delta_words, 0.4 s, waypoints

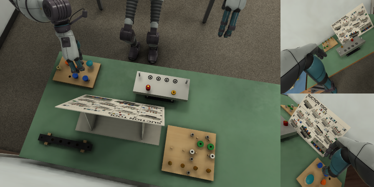R -313 810 471, 0 100 0, 8 0 -100, 38, tips 21 29 153, 34 87 155, 9 87 154. L 326 663 580, 0 100 0, 19 0 98, 119, tips 21 14 152, 30 -130 154, 6 -130 154. Base. Camera 1772, -3 93 36, 100 3 0

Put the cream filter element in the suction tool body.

R left 150 down 18 away 45 cw 9 open 1t500500500m500500500 L right 0 tipaway 0 B500500500
